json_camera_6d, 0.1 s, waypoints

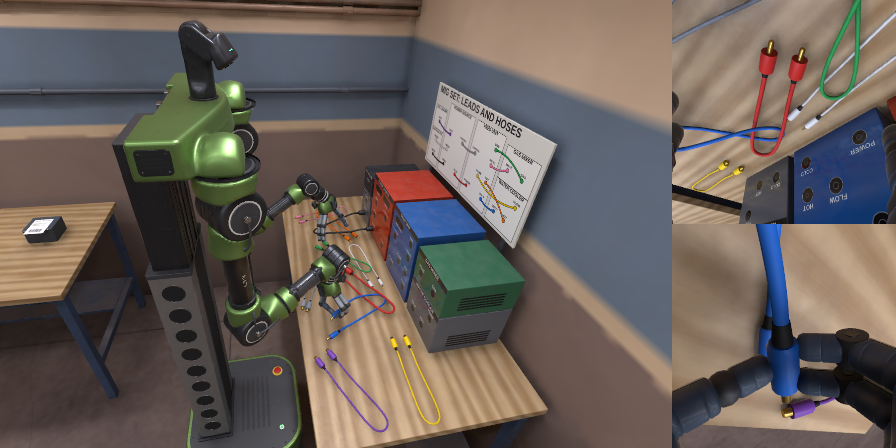R 3 329 1271, 25 94 22, 74 -4 -67, 11, tips 0 -14 128, 12 14 130, -12 14 130. L -8 28 1486, 23 92 32, 68 -39 62, 126, tips 0 75 146, 12 -74 147, -12 -74 147. Base. Camera 1061, 4 -83 -56
{"right": {"position": [0.003, 0.329, 1.271], "rotation": [0.623, -0.330, 0.710, 0.741, -0.044, -0.670], "gripper": 0.011, "thumb": [0.000, -0.014, 0.128], "index": [0.012, 0.014, 0.130], "middle": [-0.012, 0.014, 0.130]}, "left": {"position": [-0.008, 0.028, 1.486], "rotation": [-0.693, -0.071, 0.717, 0.682, -0.386, 0.621], "gripper": 0.126, "thumb": [0.000, 0.075, 0.146], "index": [0.012, -0.074, 0.147], "middle": [-0.012, -0.074, 0.147]}, "base": [0.000, 0.000, 0.000]}

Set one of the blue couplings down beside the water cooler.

{"right": {"position": [0.054, 0.313, 1.254], "rotation": [0.430, -0.416, 0.801, 0.677, -0.439, -0.591], "gripper": 0.000, "thumb": [0.000, -0.001, 0.120], "index": [0.012, 0.001, 0.122], "middle": [-0.012, 0.001, 0.122]}, "left": {"position": [-0.009, 0.027, 1.485], "rotation": [-0.696, -0.069, 0.714, 0.679, -0.385, 0.625], "gripper": 0.125, "thumb": [0.000, 0.075, 0.146], "index": [0.012, -0.074, 0.147], "middle": [-0.012, -0.074, 0.147]}, "base": [0.000, 0.000, 0.000]}
